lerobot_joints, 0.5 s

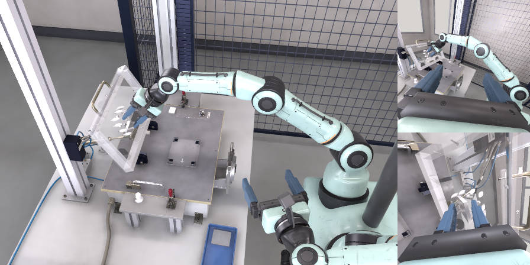R joints -10 49 -21 44 5 44 83, 698 -216 277, 64 6 -77, 77 -4 64, 36. L joints -4 -27 -16 129 60 71 74, 254 122 469, 35 -92 -15, -93 -36 2, 94. Torso joints 340. Camera 332 656 1184, 10 -68 -73, -99 -15 0
{"right_j1.pos": -9.9, "right_j2.pos": 49.3, "right_j3.pos": -21.4, "right_j4.pos": 44.2, "right_j5.pos": 4.9, "right_j6.pos": 44.0, "right_j7.pos": 83.0, "right_grip.pos": 38, "left_j1.pos": -4.1, "left_j2.pos": -27.0, "left_j3.pos": -15.6, "left_j4.pos": 128.9, "left_j5.pos": 59.7, "left_j6.pos": 70.8, "left_j7.pos": 74.4, "left_grip.pos": 100, "t1.pos": 340.4}

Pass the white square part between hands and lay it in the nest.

{"right_j1.pos": -12.2, "right_j2.pos": 46.3, "right_j3.pos": -22.9, "right_j4.pos": 52.4, "right_j5.pos": 3.0, "right_j6.pos": 39.3, "right_j7.pos": 82.4, "right_grip.pos": 0, "left_j1.pos": -4.1, "left_j2.pos": -27.0, "left_j3.pos": -15.6, "left_j4.pos": 128.9, "left_j5.pos": 59.7, "left_j6.pos": 70.8, "left_j7.pos": 74.5, "left_grip.pos": 100, "t1.pos": 340.3}
